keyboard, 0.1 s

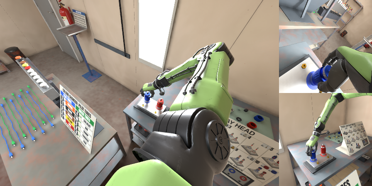R 60 646 517, 2 100 9, -95 0 31, 43, tips 15 17 124, 24 75 126, 6 75 125, -10 40 66. Base. Head -52 50. Camera 1586, 0 77 64, 100 0 0

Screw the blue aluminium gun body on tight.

> x5 thumb 0 -3 0 index 0 -3 0 middle 0 -2 0
